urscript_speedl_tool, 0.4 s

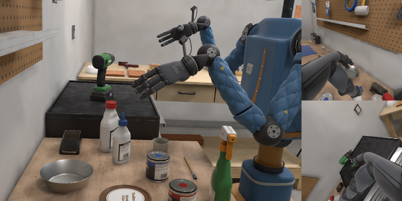R 98 68 1616, -47 18 -86, -75 43 50, 96, tips 17 -13 122, 29 106 124, 6 107 125, -18 107 121. L -4 205 988, -70 65 30, 46 8 89, 73, tips 17 -2 124, 28 -91 125, 6 -91 125, -17 -93 121. Camera 479, 2 25 97, 100 -7 0

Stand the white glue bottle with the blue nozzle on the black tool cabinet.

speedl(in_tool([0.000, 0.001, 0.000, 0.00, 0.00, 0.00]), a=5) # right
rq_move(0) # right
set_thumb([0.000, 0.000, 0.000]) # right
set_index([0.000, 0.000, 0.000]) # right
set_middle([0.000, 0.000, 0.000]) # right
set_ring([0.000, 0.000, 0.000]) # right
speedl(in_tool([-0.035, -0.002, 0.086, -0.03, -0.55, -0.18]), a=5) # left
rq_move(58) # left
set_thumb([0.000, 0.000, 0.000]) # left
set_index([0.000, 0.000, 0.000]) # left
set_middle([0.000, 0.000, 0.000]) # left
set_ring([0.000, 0.000, 0.000]) # left
